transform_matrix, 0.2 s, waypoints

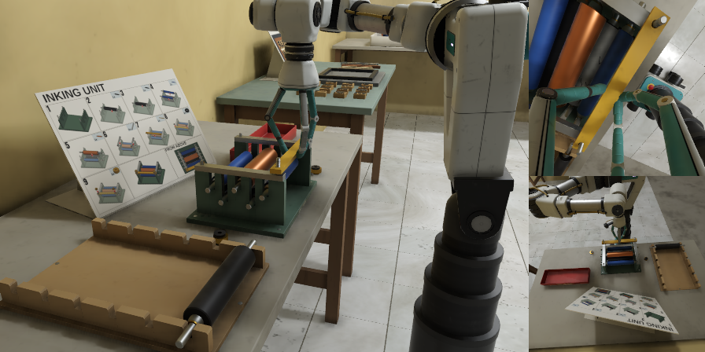R 361 -105 134, 0 0 -100, -100 6 0, 13, tips 0 -24 198, 0 6 198, -7 6 196. Camera 179 836 457, 24 -90 -37, -97 -26 0
matrix: -0.062 -0.998 0.001 0.361 -0.998 0.062 -0.003 -0.105 0.003 -0.001 -1.000 0.134; gripper: 0.013; thumb: 0.000 -0.024 0.198; index: 0.000 0.006 0.198; middle: -0.007 0.006 0.196

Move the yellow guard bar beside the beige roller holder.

matrix: -0.067 -0.998 0.002 0.362 -0.998 0.067 -0.002 -0.105 0.002 -0.003 -1.000 0.133; gripper: 0.008; index: 0.001 0.006 0.199
